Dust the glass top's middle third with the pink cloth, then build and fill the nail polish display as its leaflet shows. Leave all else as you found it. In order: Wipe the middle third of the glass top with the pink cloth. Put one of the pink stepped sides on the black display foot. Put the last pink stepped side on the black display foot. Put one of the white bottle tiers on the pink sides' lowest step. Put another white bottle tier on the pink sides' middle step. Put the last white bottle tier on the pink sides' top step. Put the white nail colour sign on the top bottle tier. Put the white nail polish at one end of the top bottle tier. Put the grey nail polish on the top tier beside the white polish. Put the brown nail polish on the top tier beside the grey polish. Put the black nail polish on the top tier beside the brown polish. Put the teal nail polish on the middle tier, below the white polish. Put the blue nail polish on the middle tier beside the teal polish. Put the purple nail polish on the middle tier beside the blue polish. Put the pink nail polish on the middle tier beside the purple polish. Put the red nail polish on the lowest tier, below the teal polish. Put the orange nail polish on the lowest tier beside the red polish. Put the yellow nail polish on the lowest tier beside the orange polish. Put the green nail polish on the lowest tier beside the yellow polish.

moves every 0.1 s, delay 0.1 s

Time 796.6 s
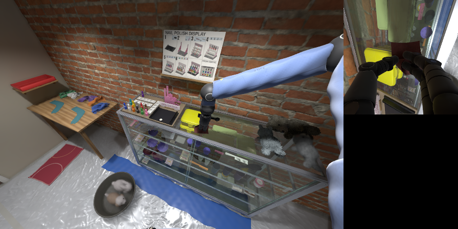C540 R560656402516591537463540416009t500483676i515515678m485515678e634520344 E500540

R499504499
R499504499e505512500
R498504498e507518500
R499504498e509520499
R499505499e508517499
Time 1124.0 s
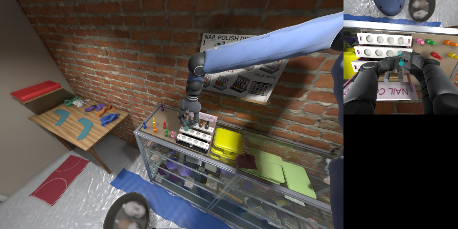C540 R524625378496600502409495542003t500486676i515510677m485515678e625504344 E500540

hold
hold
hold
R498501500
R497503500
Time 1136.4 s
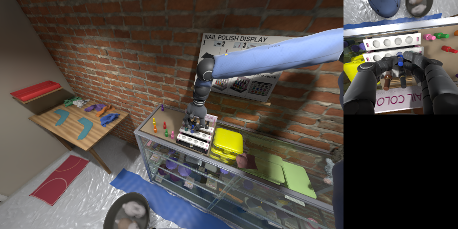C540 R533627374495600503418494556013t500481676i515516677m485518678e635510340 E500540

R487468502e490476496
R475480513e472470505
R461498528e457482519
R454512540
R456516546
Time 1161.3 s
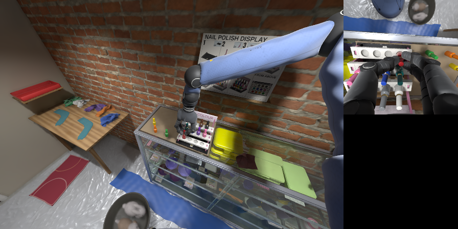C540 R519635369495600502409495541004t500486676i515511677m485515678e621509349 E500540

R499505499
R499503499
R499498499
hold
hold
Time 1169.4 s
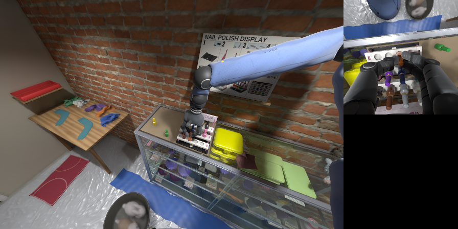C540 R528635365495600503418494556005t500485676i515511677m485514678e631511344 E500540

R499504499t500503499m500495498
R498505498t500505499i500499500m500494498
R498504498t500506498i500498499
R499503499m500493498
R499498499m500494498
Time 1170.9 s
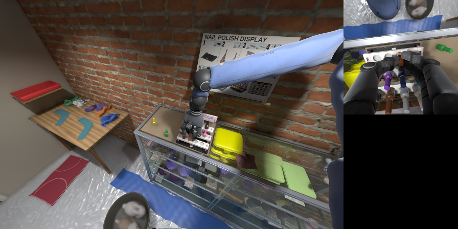C540 R528637365495600503418494557006t500485677i515510676m485516679e631513345 E500540

Rt500496500i500504500m500504500
Rm500503500
Rt500497500i500503501m500501500
R499497498i500504501m500500499
R499488498m500499499
R498477499i500503501
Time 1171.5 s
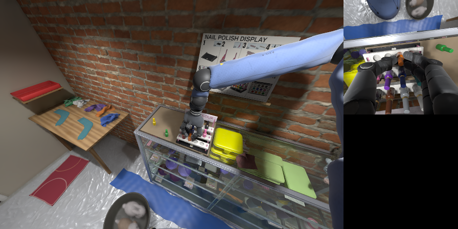C540 R528636364495600503418494557015t500480677i515516677m485519678e631512344 E500540

R495469502
R488469506e494483497
R472484518e476490511
R457501529e459500524
R449511535e451508530
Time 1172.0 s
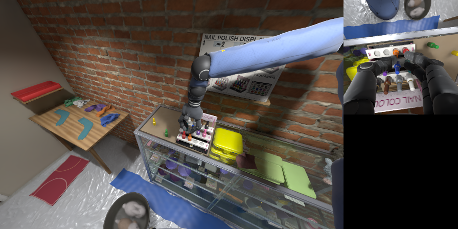C540 R520625370495600503418494556016t500480677i515518678m485519678e620506348 E500540

R449511536e452509527
R451511534e454510524
R453511532e453512522
R452510533e452512520
R451510533e450514518
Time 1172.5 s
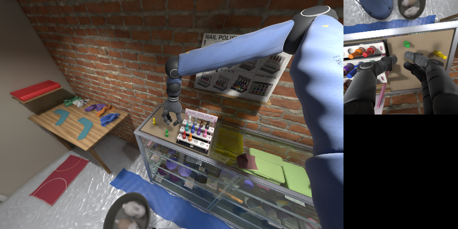C540 R495632388496600502418495557016t500480677i515518678m485519678e594510360 E500540

R450510534501500500500e449514516
R451511534e447516515
R455511531e451515512
R461510527e458512508
R473511518e470513506
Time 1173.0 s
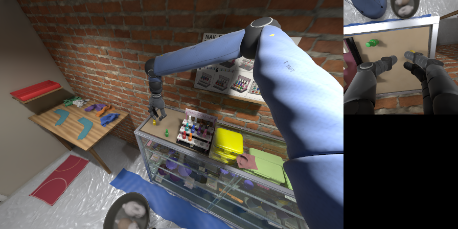C540 R471637406496600501418496557016t500480677i515518678m485519678e568516366 E500540

R484510510
R494506504
hold
hold
R498499498
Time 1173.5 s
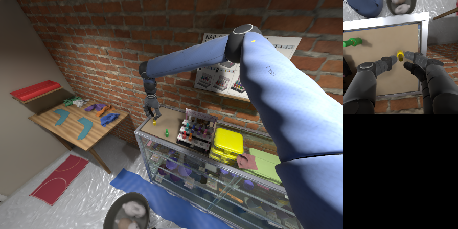C540 R465641410496600502418495557016t500480677i515518678m485519678e563519367 E500540

hold
hold
hold
hold
R499505498
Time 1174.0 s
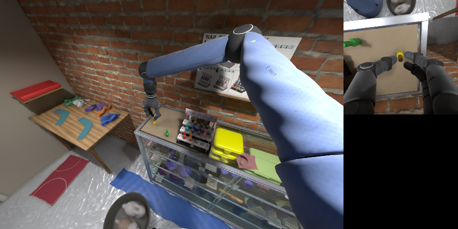C540 R465641410496600503418495556016t500480677i515518678m485519678e563519367 E500540

R499511498
R499514499
R499512499501500500500
R499507499
hold
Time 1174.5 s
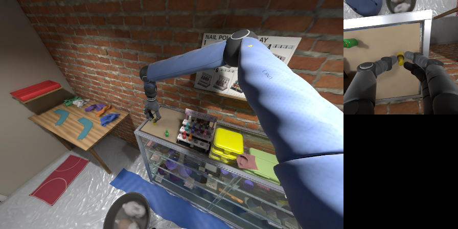C540 R465647410496600503418494556016t500480677i515518678m485519678e563523368 E500540

hold
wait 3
R500499499
hold
hold
hold
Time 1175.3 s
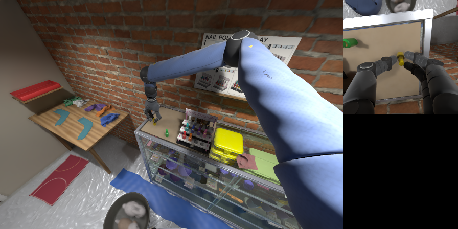C540 R465647410495600503418494556016t500480677i515518678m485519678e563523368 E500540

Rt500506500i500496500m500495500
hold
Ri500496500
Rt500502499i500499500m500499500
Rt500504498i500498499m500497499
Rt500503499i500499500m500498499
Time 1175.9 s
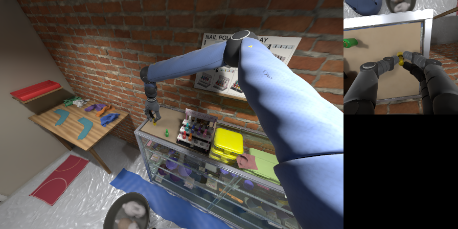C540 R465647410495600503418494556007t500485676i515514678m485515678e563523369 E500540

Rm500497499
Ri500499500
R499493498m500496499
R499482498
R502469495e503481495
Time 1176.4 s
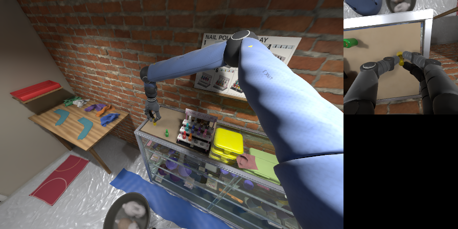C540 R465646410495600503418494556006t500486677i515513678m485515678e564521368 E500540

R506457489
R514457478t500503499i500499500
R525468465t500504498m500495498
R533480456i500498499e541486490
R536488453t500505498i500498499e542488489
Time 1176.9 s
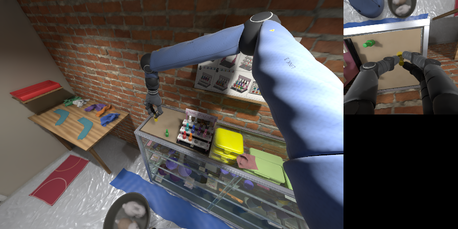C540 R474628399495600504418494556005t500486676i515512677m485515678e579509363 E500540

R536493451i500498499m500494498e541493489
R535494450e541496489
R535494450e541496487
R535494450e541496486
R537494451e542498484
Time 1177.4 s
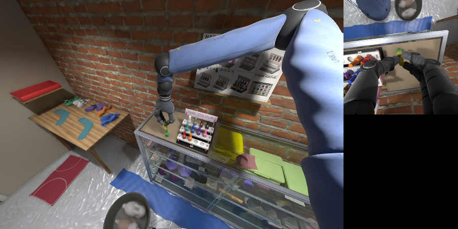C540 R493624375495600505418493556004t500486676i515511677m485515678e600504356 E500540

R539494452e543497482
R544494459e547499479
R551493470e554500474
R556495484e557505470
R557497497e558508467
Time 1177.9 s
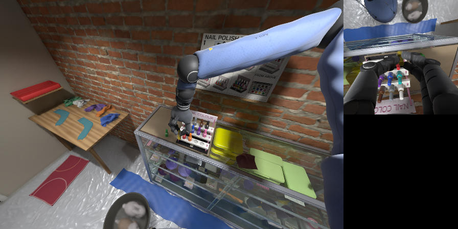C540 R520621355495600505418493556003t500487676i515510677m485515678e626503344 E500540

R550506506e549514472
R538518510e535519483
R523526509
R509524508
R502517503
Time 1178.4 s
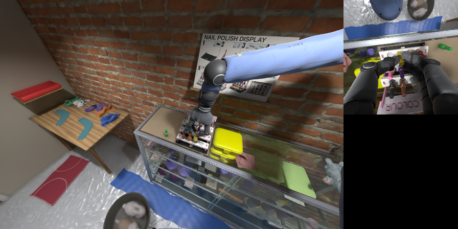C540 R537629359495600503418494556003t500487676i515510677m485515678e640512337 E500540

R499506500
hold
hold
hold
R499500500
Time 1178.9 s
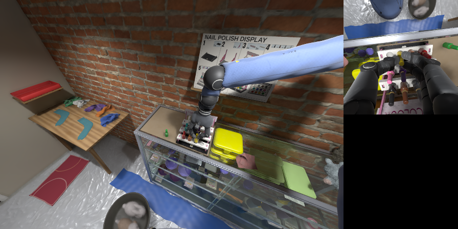C540 R537632360496600504418494556003t500487676i515510677m485515678e641513337 E500540

R499502501
R498504501
R498504500t500504499m500493497
R498503499
R499503499
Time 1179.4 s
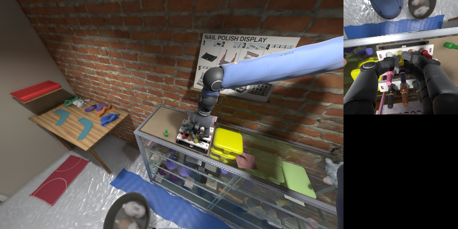C540 R537634361496600503418494556004t500486676i515510677m485515678e640515338 E500540

R499504499
R499505499
R499505499
R499504499
R498503498
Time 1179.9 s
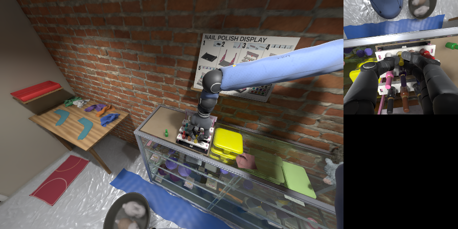C540 R537637361496600503418494556004t500486677i515510677m485515678e640517339 E500540

R499498499
R499498499
hold
hold
hold
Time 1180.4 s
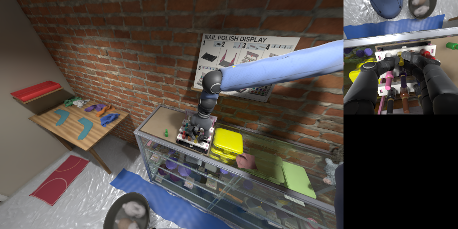C540 R537637361496600504418494556003t500486677i515510677m485515678e640517339 E500540

hold
Rt500503499m500495498
Rt500501499m500498499
Rt500499500i500501500m500501500
Rt500498500i500502500m500502500
Rt500497500i500504500m500503500
Rt500496500i500504500m500503500
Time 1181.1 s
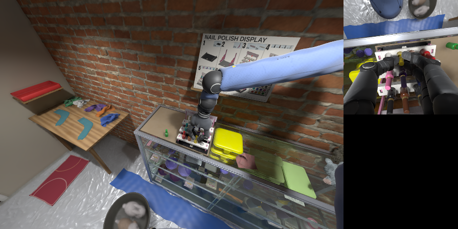C540 R537637361496600504418494556009t500484677i515513676m485517678e640517339 E500540

hold
Rt500497500i500503501m500501500
Ri500503501
R498490498i500503501
R498479499
R495470501i500502501
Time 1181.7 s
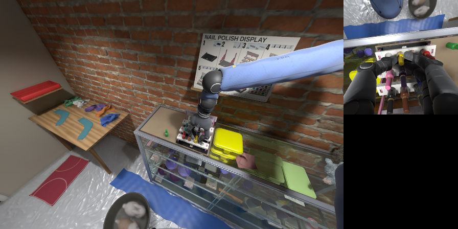C540 R537635361496600504418494556015t500480677i515517677m485519678e641515338 E500540

R489467503
R472479510e477486511
R454498519e458493527
R443509525
R441512526
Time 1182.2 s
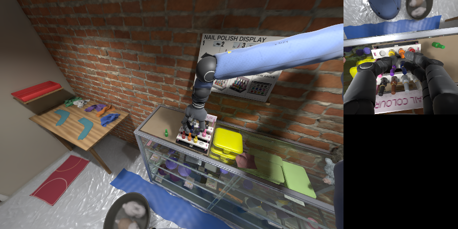C540 R520627369496600503418495556016t500480677i515518678m485519678e624509347 E500540

R443512524500500500500e449509530
R444511522e448509527
R449513520e453512523
R456517517e459516519
R471521511e472518514
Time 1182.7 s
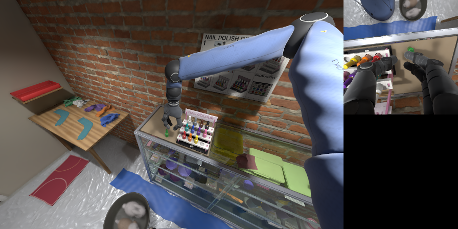C540 R494635380497600502418496556016t500480677i515518678m485519678e597514361 E500540

R487522505e490516508
R497515501e500513504
Re503507501
R499499498
hold
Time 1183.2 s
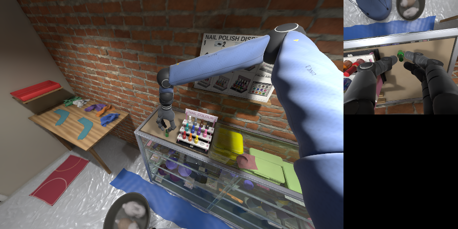C540 R490641381496600503418495557016t500480677i515518678m485519678e593518362 E500540

hold
hold
R499505500
R499511500
R499514499
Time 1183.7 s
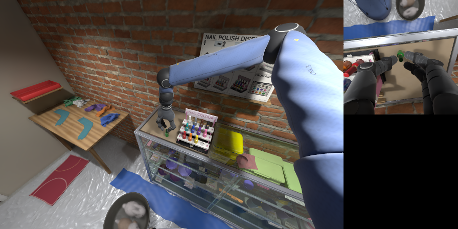C540 R490643382496600503418495557016t500480677i515518678m485519678e593520363 E500540

R498512499500501500500
R498507499
hold
R499499498
hold
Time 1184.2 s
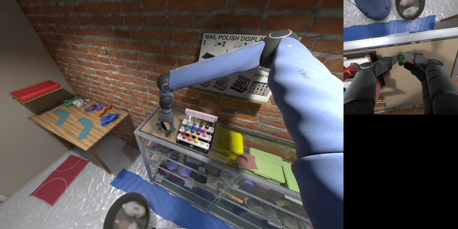C540 R490647382496600503418495557016t500480677i515518678m485519678e593522364 E500540

Rt500504500i500496500m500496500
Rt500505500i500495500m500495500
Rt500505500i500495500
Rt500501500i500499500m500499500
Rt500503499i500497499m500497499
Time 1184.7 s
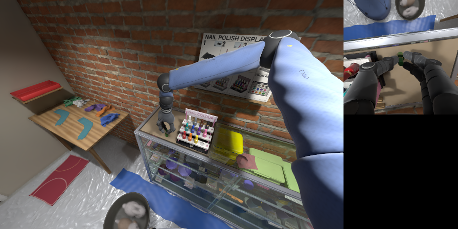C540 R490647382496600503418495557008t500484677i515514678m485515678e593522364 E500540

Rt500505497i500496498m500496498
hold
Rt500505498i500497499m500495498
R499497499
R500488498
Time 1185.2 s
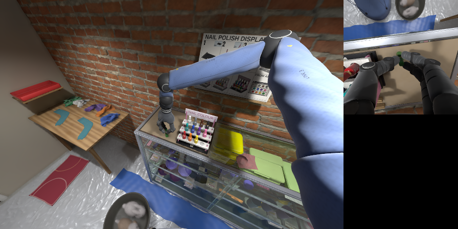C540 R490647382496600503418495557003t500486675i515510676m485515678e593522364 E500540

R502478495t500503499e508487495
R512472485m500494498e519482490
R523471474e529482486
R533472466e540485482
R537475463e544484479
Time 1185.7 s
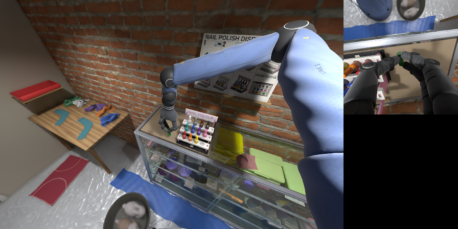C540 R497636375496600504418494557003t500486676i515509676m485515678e604514358 E500540

R540476462
R540476463
R542476467
R545476473e553490466
R549477480e554490461
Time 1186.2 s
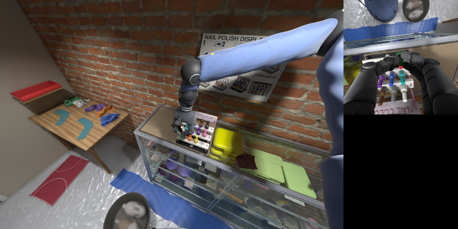C540 R519624357495600504418494557003t500486676i515509676m485515678e628506343 E500540

R551480487e553494459
R548494493499499499500e543491461
R540510499e534498470
R526523504499500499500e522512487
R515529507e515522498
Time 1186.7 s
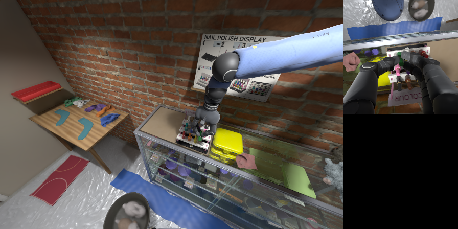C540 R543621354495600504418494556003t500486676i515509676m485515678e647505328 E500540

R507527506e507520503
R503521503e505516503
R500510501e505510501
R499503498e505505499
R499499498
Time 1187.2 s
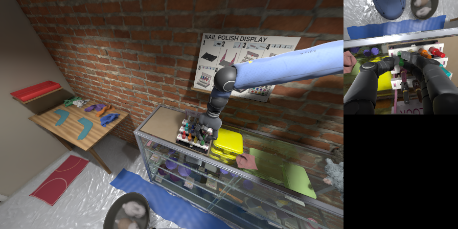C540 R546633356496600503418495557003t500486676i515509676m485515678e648511329 E500540

hold
hold
hold
hold
R498498499
